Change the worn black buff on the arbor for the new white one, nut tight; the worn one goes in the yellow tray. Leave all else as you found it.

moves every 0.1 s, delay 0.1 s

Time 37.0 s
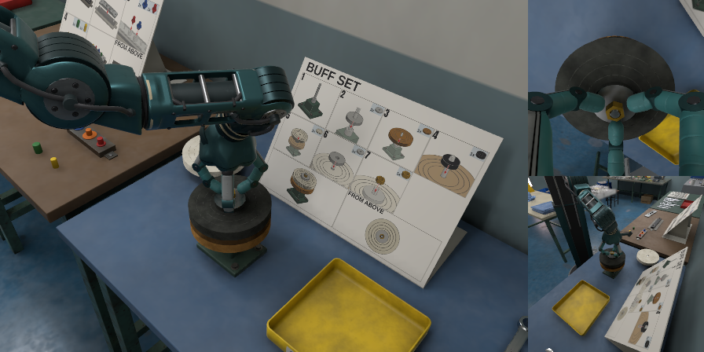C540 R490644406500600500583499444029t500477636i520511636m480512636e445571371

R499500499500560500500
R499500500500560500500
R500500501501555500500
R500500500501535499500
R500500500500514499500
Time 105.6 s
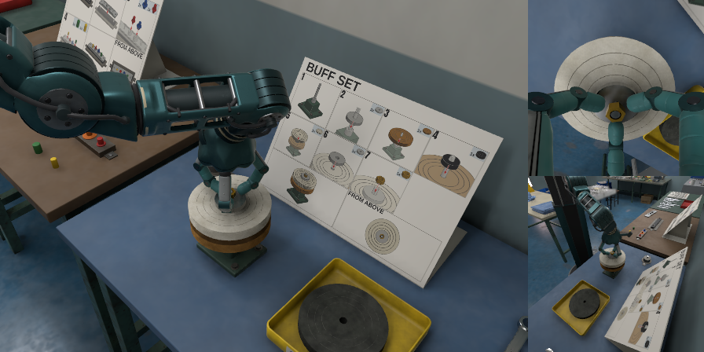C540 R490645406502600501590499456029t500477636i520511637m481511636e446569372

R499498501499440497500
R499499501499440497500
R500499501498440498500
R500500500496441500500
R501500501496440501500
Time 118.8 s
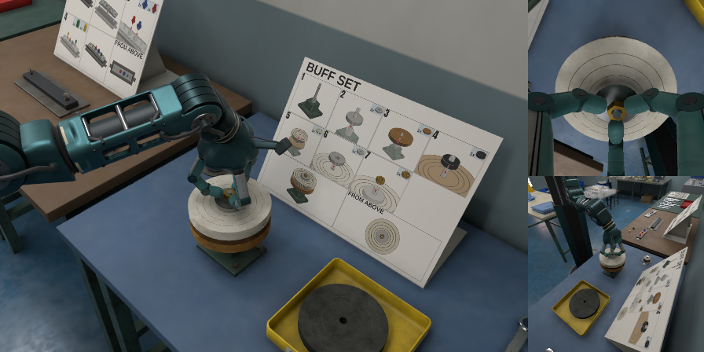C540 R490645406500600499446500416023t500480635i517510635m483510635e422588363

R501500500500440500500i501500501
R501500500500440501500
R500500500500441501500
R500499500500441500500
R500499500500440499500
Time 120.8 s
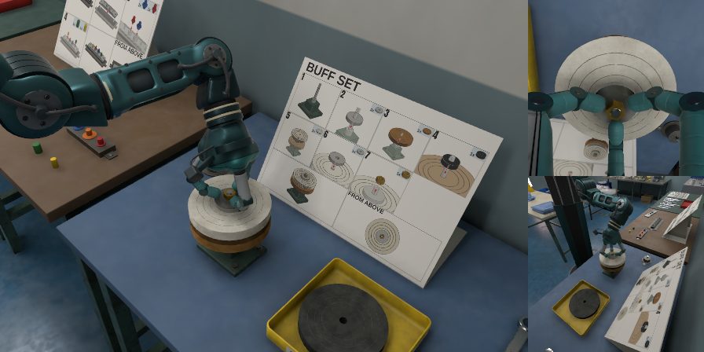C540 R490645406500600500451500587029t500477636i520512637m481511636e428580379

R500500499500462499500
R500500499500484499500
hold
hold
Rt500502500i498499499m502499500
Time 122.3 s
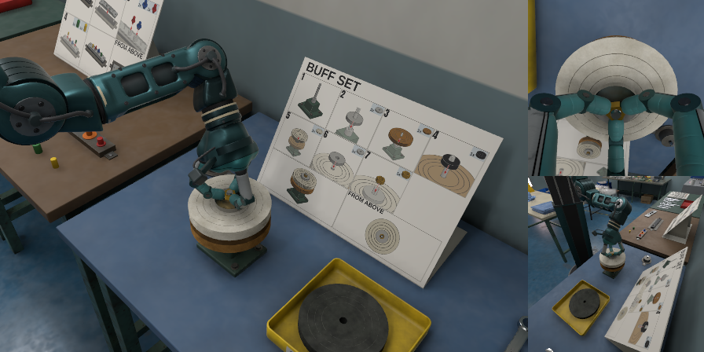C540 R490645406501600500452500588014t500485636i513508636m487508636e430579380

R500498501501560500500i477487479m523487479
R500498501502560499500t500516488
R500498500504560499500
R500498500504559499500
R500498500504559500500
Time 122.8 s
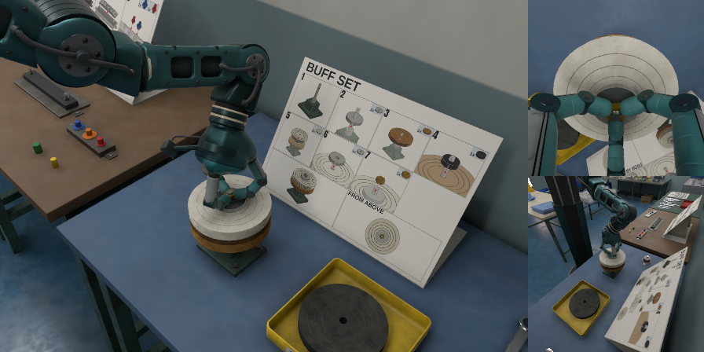C540 R490645406504600502553496585012t500486634i512507635m487507635e446562386

R500498500503560501500
R500498500502560503500
R501498501501560504500
R501498501501560503500
R501499500501559502500
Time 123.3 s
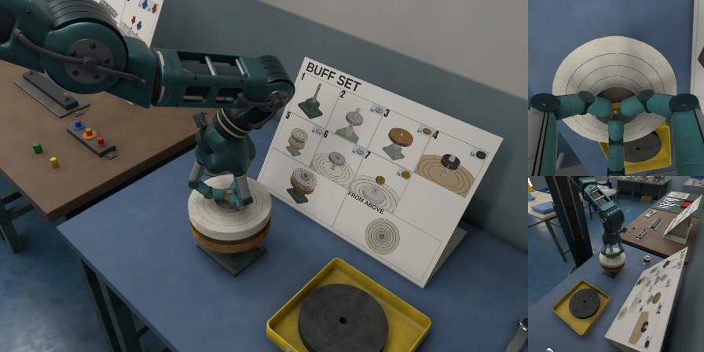C540 R490645406503600501600497495012t500486634i512507635m487507635e451561378

R501499500501559501500
R501499500501560501500
R500499500501560500500
R500499500501560500500
R500499500500559500500
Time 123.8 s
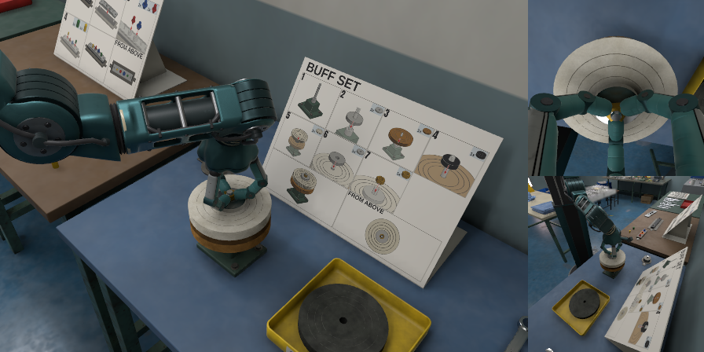C540 R490645406500600500545500411012t500486635i512507635m487507635e437579367

R500499500500559500500
R500499500500559500500
R500499500500557499500
R500498500500554499500
R500498501501537499500
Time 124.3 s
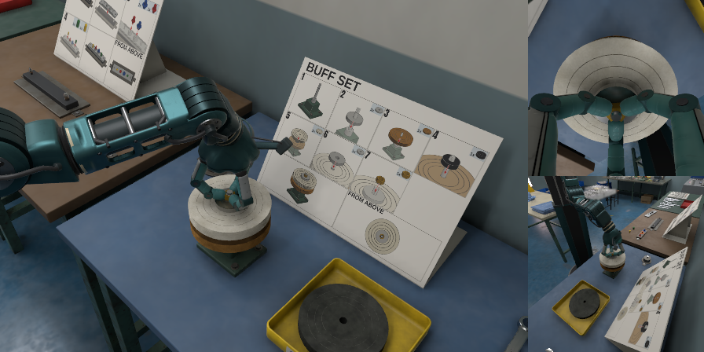C540 R490646406499600499445499417012t500486634i512507635m487507635e421589363

R500498501501517499500
hold
hold
R500498500500499500500t500513490i480489483m520488482
Rt500506496i490495494m510494494
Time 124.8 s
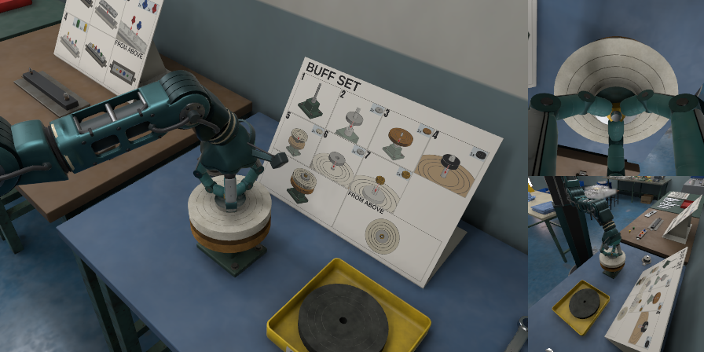C540 R490646406500600500420501440012t500486635i512507635m487507635e418590364

R500498500500498500500t500499500i499500500m501500500
R500498500500496500500t500499500i501500500m499500500
R500499500500491500500t500498499i501500499
R500500500500484501500t500498499i501500499m499501499
R499501500499468501500t500496499i503502499m497502499
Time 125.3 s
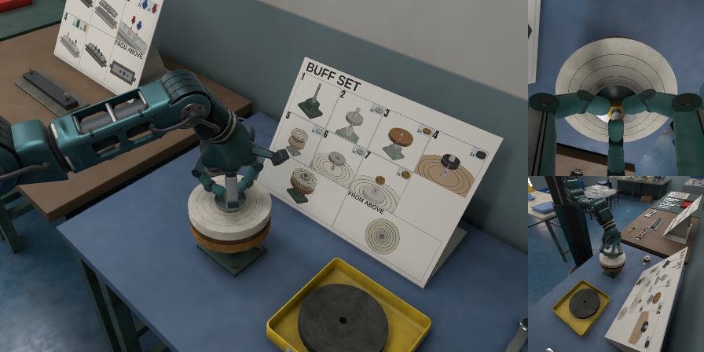C540 R490645406501600500425501434017t500484635i515509636m485508636e418590363

R500501500499453501500t500494501i505503500m495503500
R500501499500444500500i505503500m495503500
R501499499501441500500m497502501
R500500500501440500500t500499501i501501501
R501500500500440500500
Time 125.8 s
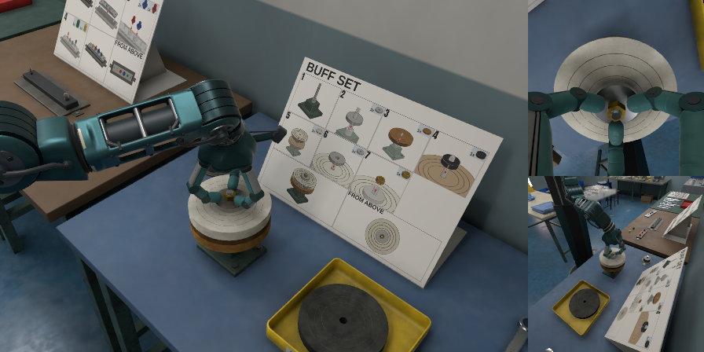C540 R490645406501600500495500400029t500477636i520512636m480511636e428586364

R500500500500440500500
R500499500500441500500
R500499501499441500500
R500499501499440499500
R499499500500440497500
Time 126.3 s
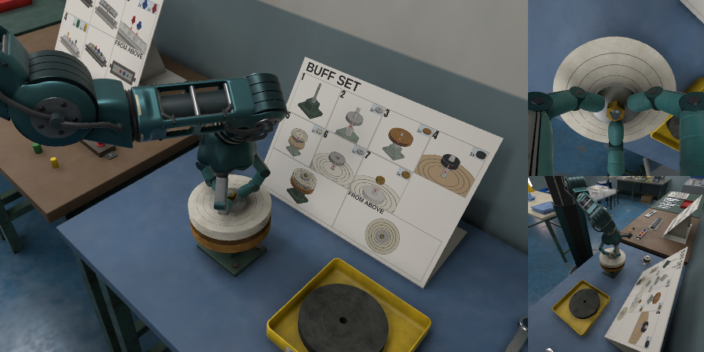C540 R490645406502600501584499446030t500477636i520512637m480512637e445571371

R498499500500440496500
R498499500499441496500
R499499501498441497500
R500500501496441499500
R501500501496440501500
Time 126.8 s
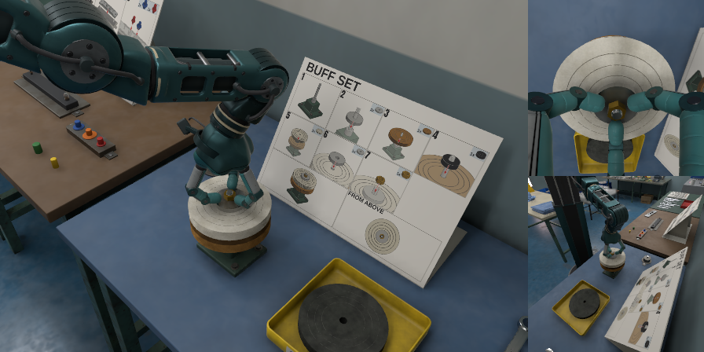C540 R490645406505600504588494547030t500477636i520512637m480512637e449562382

R501501501496440501500
R500501501497440501500
R499501500497441500500
R500500500498440500500
R499501500499440500500
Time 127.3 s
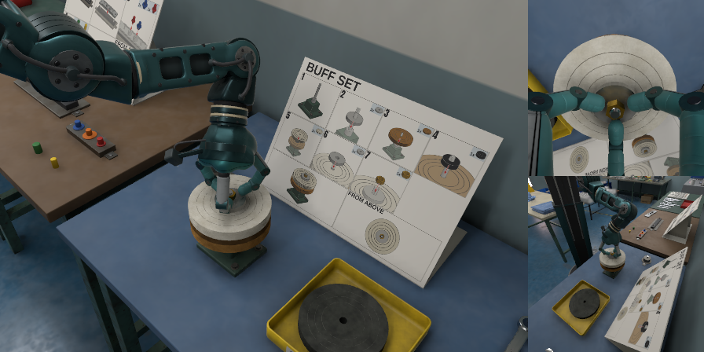C540 R490645406500600501502499600030t500477636i520512637m480512637e439570385

R500500500500440500500
R499501500500440499500
R500500499500443499500
R499500499500462499500
hold
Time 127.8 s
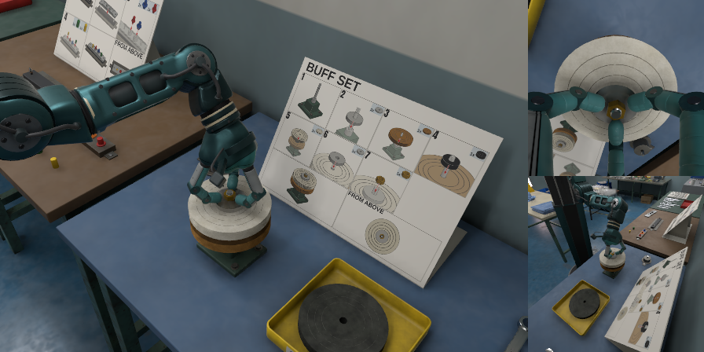C540 R490645406499600500414500551030t500477636i520512637m480512637e423585375

R500501500
R501501500500500500500
hold
hold
Rt500503500i498499500m502499500
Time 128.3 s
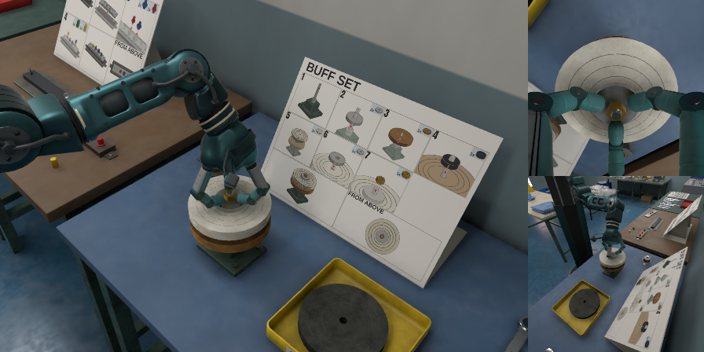C540 R490645406500600499408500538030t500477636i520512637m480512637e421586373

R499499500501501500500t500506500i495497500m504497500
R500500501501502500500
R500500500500503500500t500504500i495497500m504497500
R500500500500508500500t500503500i495497500m504497500
R500500500500516500500t500503500i495497500m504497500
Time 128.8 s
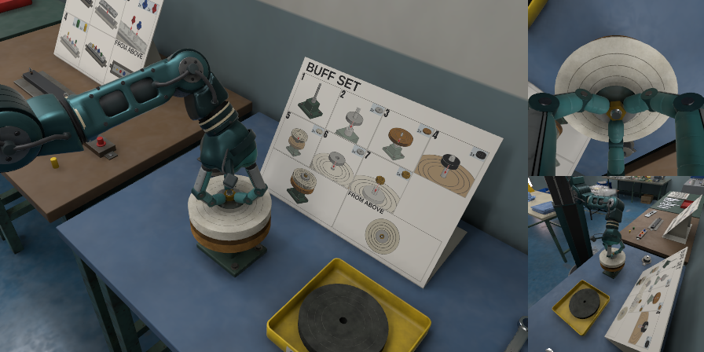C540 R490645406500600500409500540019t500483637i516509637m484509637e421586373

R500500501500532500500t500498500i499500499m502499500
R500500501500546500500t500506495i489494492m510494493
R500501501500554500500t500514489i480489482m519489483
R500500500500555500500t500520484i475485474m524486475
R501499500501556500500i476486476
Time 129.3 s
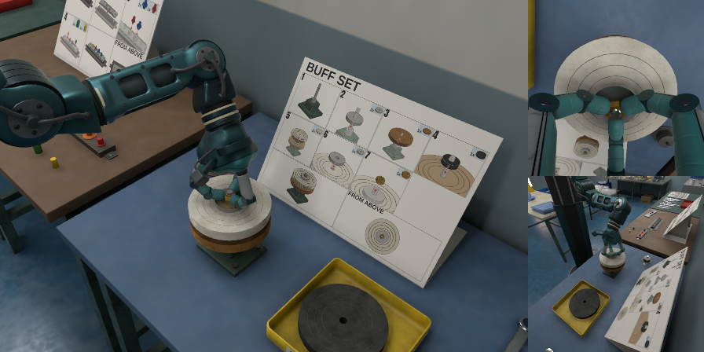C540 R490645406500600501448500586014t500484636i513507636m487507636e429579380

R501498500501556500500t500518487i477486478m523487478
R500498500502556499500
R500498500503556499500
R500498500504555499500
R500498500504555499500
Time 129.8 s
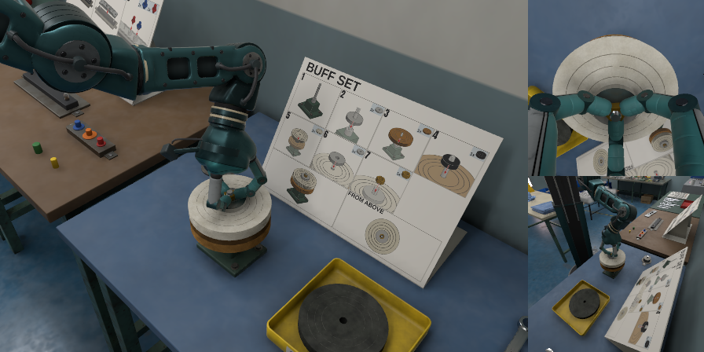C540 R490646406503600502544497590012t500485634i512507635m487507635e445563386

R500498500503556500500
R500498500502556501500
R500498500501555503500
R500498500501555504500
R500498500501556503500
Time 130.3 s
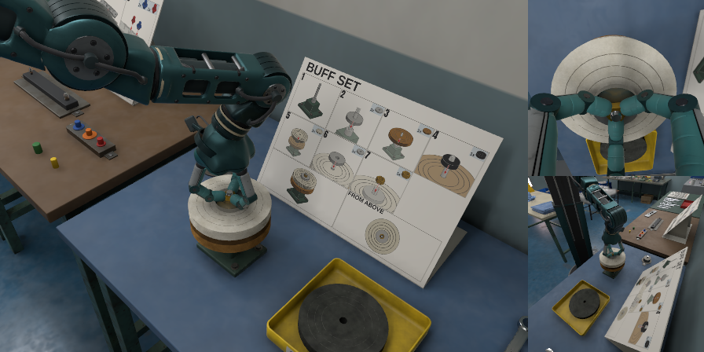C540 R490646406504600501599496513012t500486635i512507636m487507635e451561380

R500498500501556502500
R500498500501556501500
R500498500501552501500
R500498500501533501500
R500498500501513500500
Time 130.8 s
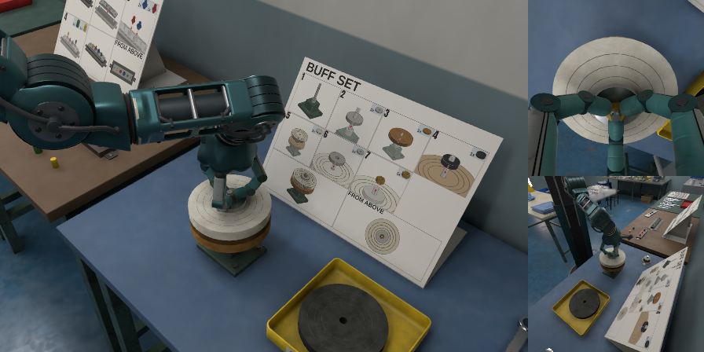C540 R490646406500600500566500425012t500486635i512507636m487507635e441575369

hold
Rt500515489i478487480m522487479
R500498500500500500500t500512492i482489485m518489484
Rt500511492i483490486m517490485
R500498500500504500500
R500498500500510500500
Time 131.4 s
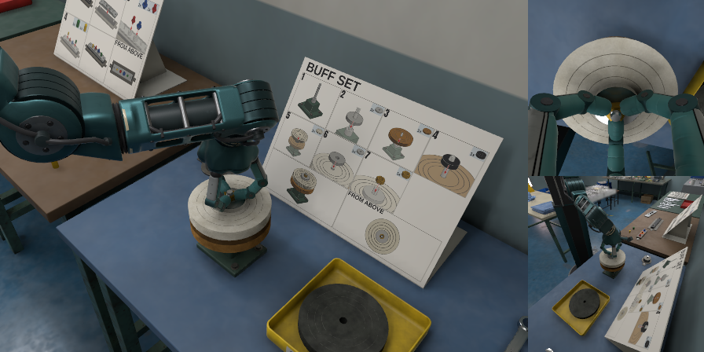C540 R490646406500600501557501418013t500485635i512507636m487507636e439577367

R500498500500516500500
R500498500500521500500
R500498500500524500500
R500498500500525500500
R500498500500525500500
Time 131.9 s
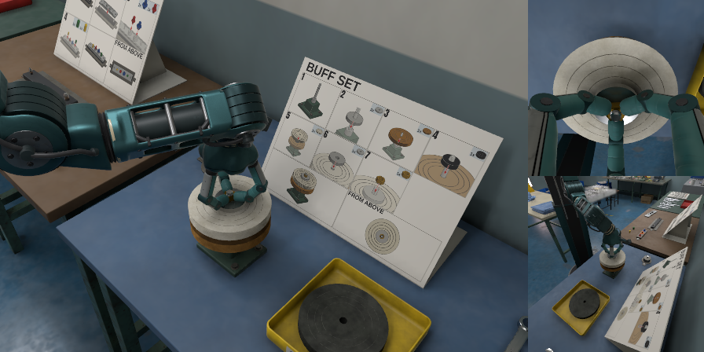C540 R490646406500600501535501406013t500485635i512507636m487507636e434581365

R500498500500524500500
R500498501500524500500
R500498501500524500500
R500498501500524499500
R500498501500524499500m517489484
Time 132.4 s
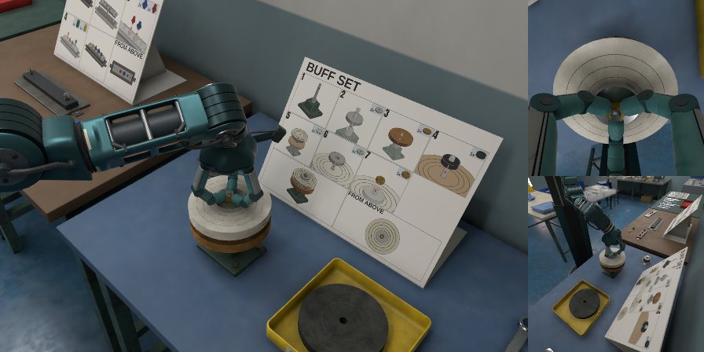C540 R490646406499600501487500401013t500485635i512507636m487507636e427586363

R500498501500524500500t500513490i481488483m519488481
R500498501500525500500t500515489i479487481m521487479
R500498501500525500500t500517487i477486478m523486476
R500498501500524500500i477486478m523486476
R500498501499524500500i477486478m523486476
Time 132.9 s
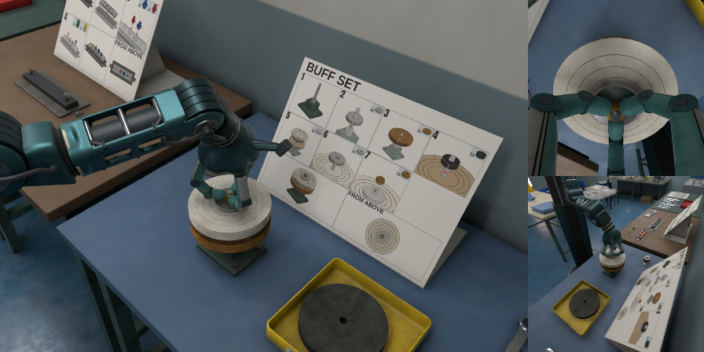C540 R490646406500600501446501416012t500485635i512507636m487507636e421589363

R500498501499524500500i477486478m523486476
R500498501500519500500
R500498501500510499500
hold
hold
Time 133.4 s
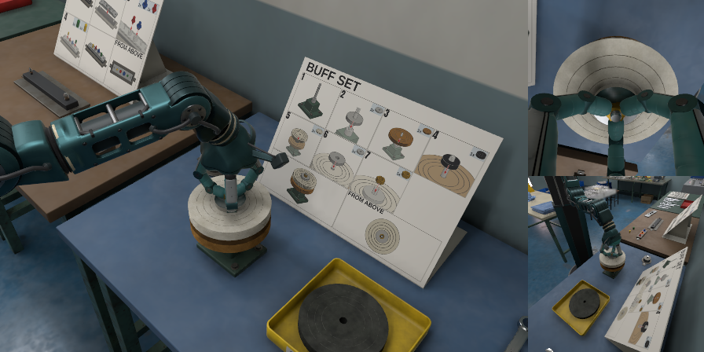C540 R490646406500600501421501439012t500486635i512507636m487507635e418590364

Rt500513491i482489485m519488483
R500498501500499501500t500505497i493496496m507495495
R500498501500498501500t500499500i499500500m500500501
R500498501500496500500t500499500i501500500m499500500
R500499501499491500500t500498499i501500499m499501499
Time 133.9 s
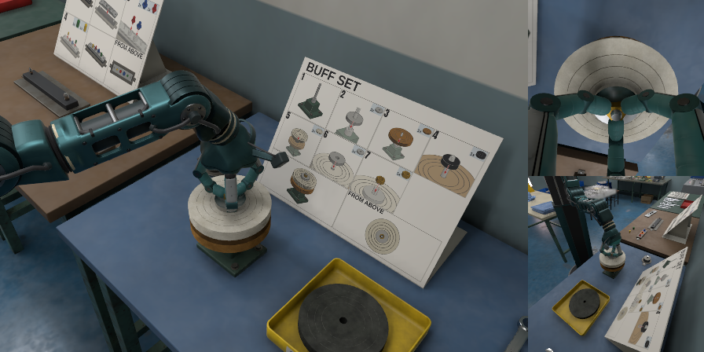C540 R490645406500600501421501438015t500484636i514508637m486508637e418590364

R500500500499484500500t500498499i500500498
R500500499499469501500t500494500i504502499m496503499
R500501499500454501500i505503499m494503500
R500500499500446500500t500496501i505503499m495503500
R500500500500445500500i503502500
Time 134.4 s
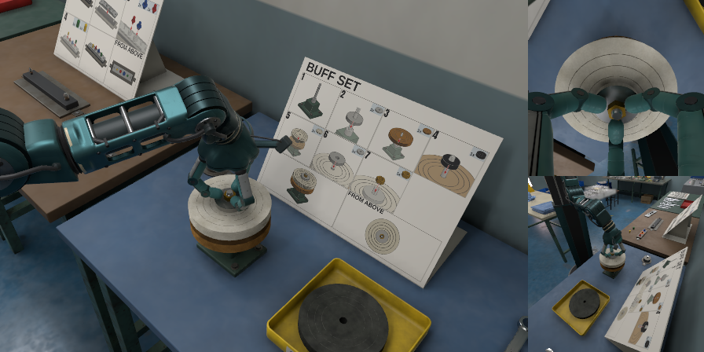C540 R490645406500600500462500407026t500478636i519511636m482511636e422588363

R500500500500445500500i500500501
R500500500500445500500
R500500500500445500500
R500500500500446500500m501500501
R500499500500446500500
